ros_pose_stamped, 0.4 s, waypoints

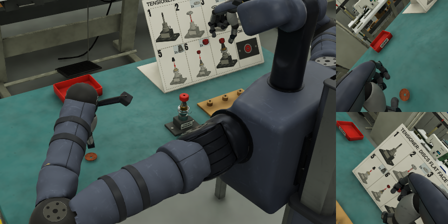R 450 -241 184, 0 0 -100, 98 18 0, 29, tips 15 16 124, 15 77 125, 7 43 74, -10 40 66, -21 39 60. L 420 284 65, 0 -1 -100, -88 47 0, 28, tips 16 -17 106, 16 -77 107, 6 -44 74, -9 -40 66, -21 -39 60. Base. Camera -438 802 852, 60 -55 -58, -67 -75 3
right_pose: {position: {x: 0.4495, y: -0.2408, z: 0.1842}, orientation: {x: -0.641, y: -0.768, z: 0.000, w: 0.002}}
right_gripper: {position: 0.0291}
right_thumb: {thumb_x: 0.0150, thumb_y: 0.0159, thumb_z: 0.1241}
right_index: {index_x: 0.0146, index_y: 0.0771, index_z: 0.1253}
right_middle: {middle_x: 0.0067, middle_y: 0.0431, middle_z: 0.0741}
right_ring: {ring_x: -0.0096, ring_y: 0.0401, ring_z: 0.0659}
right_little: {little_x: -0.0211, little_y: 0.0390, little_z: 0.0596}
left_pose: {position: {x: 0.4200, y: 0.2836, z: 0.0647}, orientation: {x: 0.517, y: -0.856, z: 0.002, w: 0.002}}
left_gripper: {position: 0.0279}
left_thumb: {thumb_x: 0.0159, thumb_y: -0.0173, thumb_z: 0.1064}
left_index: {index_x: 0.0161, index_y: -0.0768, index_z: 0.1074}
left_middle: {middle_x: 0.0063, middle_y: -0.0435, middle_z: 0.0740}
left_ring: {ring_x: -0.0095, ring_y: -0.0400, ring_z: 0.0660}
left_little: {little_x: -0.0214, little_y: -0.0389, little_z: 0.0598}
base: {forward: 0.0000, left: 0.0000, turn_left: 0.000}

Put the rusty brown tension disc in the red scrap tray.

right_pose: {position: {x: 0.4497, y: -0.2408, z: 0.1842}, orientation: {x: -0.641, y: -0.768, z: 0.000, w: 0.002}}
right_gripper: {position: 0.0286}
right_thumb: {thumb_x: 0.0152, thumb_y: 0.0160, thumb_z: 0.1241}
right_index: {index_x: 0.0146, index_y: 0.0772, index_z: 0.1253}
right_middle: {middle_x: 0.0067, middle_y: 0.0435, middle_z: 0.0737}
right_ring: {ring_x: -0.0098, ring_y: 0.0402, ring_z: 0.0652}
right_little: {little_x: -0.0209, little_y: 0.0390, little_z: 0.0596}
left_pose: {position: {x: 0.4201, y: 0.2850, z: 0.0309}, orientation: {x: 0.318, y: -0.948, z: 0.000, w: 0.001}}
left_gripper: {position: 0.0280}
left_thumb: {thumb_x: 0.0158, thumb_y: -0.0176, thumb_z: 0.1059}
left_index: {index_x: 0.0161, index_y: -0.0769, index_z: 0.1074}
left_middle: {middle_x: 0.0063, middle_y: -0.0435, middle_z: 0.0741}
left_ring: {ring_x: -0.0095, ring_y: -0.0400, ring_z: 0.0661}
left_little: {little_x: -0.0213, little_y: -0.0392, little_z: 0.0601}
base: {forward: 0.0001, left: 0.0000, turn_left: 0.000}
